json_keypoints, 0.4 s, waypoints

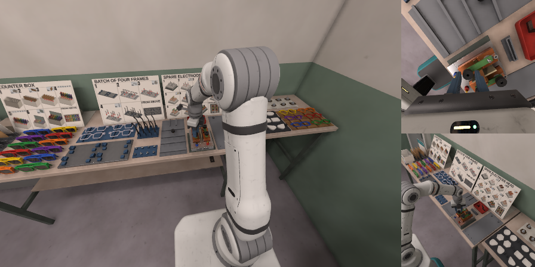R 537 73 93, 0 0 -100, 88 -47 0, 31. Base. Camera 4 136 616, 70 -12 -70, -17 -99 0
{"arm": {"points": [537.5, 72.2, 213.4, 514.8, 84.5, 93.5, 560.1, 60.6, 93.4]}, "base": [0.0, 0.0, 0.000]}

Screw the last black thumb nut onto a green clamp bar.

{"arm": {"points": [537.3, 72.8, 215.6, 514.6, 85.2, 95.6, 559.9, 61.1, 95.5]}}
